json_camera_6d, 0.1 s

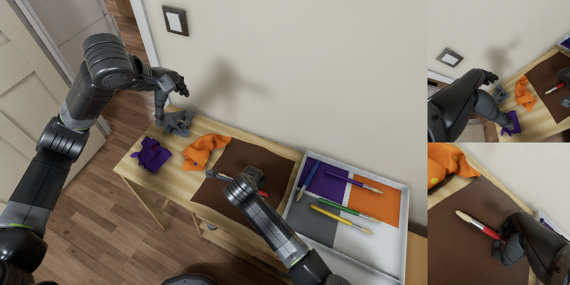R 116 157 828, 5 59 81, 47 -73 50, 3, tips 18 33 107, 18 58 107, 7 45 64, -10 42 57, -21 41 52. L -106 -92 602, 5 59 81, -47 73 -50, 96, tips 15 12 123, 21 -106 124, 4 -106 125, -13 -107 122, -28 -104 102. Base. Camera 1613, -5 -58 -81
{"right": {"position": [0.116, 0.157, 0.828], "rotation": [-0.881, -0.356, 0.313, 0.471, -0.728, 0.498], "gripper": 0.003, "thumb": [0.018, 0.033, 0.107], "index": [0.018, 0.058, 0.107], "middle": [0.007, 0.045, 0.064], "ring": [-0.010, 0.042, 0.057], "little": [-0.021, 0.041, 0.052]}, "left": {"position": [-0.106, -0.092, 0.602], "rotation": [0.881, 0.356, -0.311, -0.470, 0.728, -0.498], "gripper": 0.096, "thumb": [0.015, 0.012, 0.123], "index": [0.021, -0.106, 0.124], "middle": [0.004, -0.106, 0.125], "ring": [-0.013, -0.107, 0.122], "little": [-0.028, -0.104, 0.102]}, "base": [0.000, 0.000, 0.000]}

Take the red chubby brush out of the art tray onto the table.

{"right": {"position": [0.117, 0.161, 0.832], "rotation": [-0.881, -0.356, 0.313, 0.471, -0.728, 0.498], "gripper": 0.000, "thumb": [0.018, 0.037, 0.105], "index": [0.019, 0.054, 0.105], "middle": [0.007, 0.045, 0.064], "ring": [-0.010, 0.043, 0.057], "little": [-0.021, 0.041, 0.052]}, "left": {"position": [-0.106, -0.092, 0.603], "rotation": [0.881, 0.357, -0.309, -0.470, 0.728, -0.498], "gripper": 0.096, "thumb": [0.015, 0.012, 0.123], "index": [0.021, -0.106, 0.124], "middle": [0.004, -0.106, 0.125], "ring": [-0.013, -0.107, 0.122], "little": [-0.028, -0.104, 0.102]}, "base": [0.000, 0.000, 0.000]}
